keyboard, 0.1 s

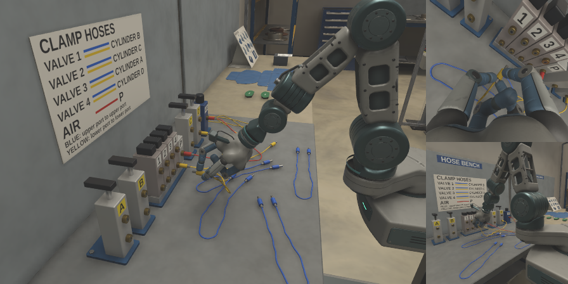R -17 501 760, -63 76 16, 36 10 93, 3, tips 0 -14 158, 27 0 159, 0 8 157, 23 0 99. Base. Camera 606, 0 46 89, 100 1 0

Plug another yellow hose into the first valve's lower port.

> a12 f12 s4 i2 q2 j1 x3
